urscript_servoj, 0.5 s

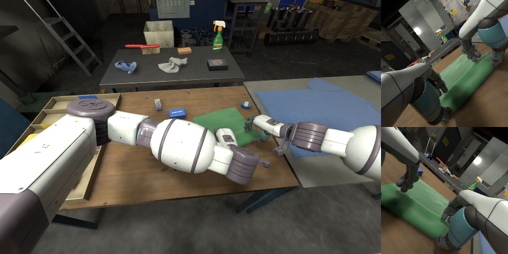R joints 50 84 -53 127 20 -32 57, 589 -346 848, 26 4 -97, 91 33 25, 41, tips 21 27 154, 30 88 154, 6 89 154. L joints 96 9 -105 119 16 -107 108, 538 -178 847, 27 4 -96, -96 1 -27, 40, tips 21 -28 153, 30 -88 154, 6 -89 155. Torso joints 454. Base. Head -6 50. Camera 205 -8 1406, 63 -6 -77, -10 -100 0
servoj([0.8651, 1.4602, -0.9268, 2.2252, 0.3553, -0.5508, 0.9920]) # right
rq_move(168) # right
set_thumb([0.021, 0.027, 0.154]) # right
set_index([0.030, 0.088, 0.154]) # right
set_middle([0.006, 0.089, 0.154]) # right
servoj([1.6792, 0.1519, -1.8317, 2.0760, 0.2776, -1.8601, 1.8795]) # left
rq_move(169) # left
set_thumb([0.021, -0.028, 0.153]) # left
set_index([0.030, -0.088, 0.154]) # left
set_middle([0.006, -0.089, 0.155]) # left
set_torso([0.454])
set_base([0.000, 0.000, 0.0000])
set_head([-0.0991, 0.8808])

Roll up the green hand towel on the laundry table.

servoj([0.7805, 1.4844, -0.9046, 2.2389, 0.0982, -0.5036, 1.2078]) # right
rq_move(170) # right
set_thumb([0.021, 0.028, 0.154]) # right
set_index([0.029, 0.088, 0.154]) # right
servoj([1.6735, 0.1208, -1.8792, 2.0821, 0.2060, -1.9182, 1.9016]) # left
rq_move(176) # left
set_thumb([0.021, -0.029, 0.153]) # left
set_index([0.030, -0.087, 0.154]) # left
set_middle([0.006, -0.088, 0.155]) # left
set_base([0.000, 0.000, -0.0002])
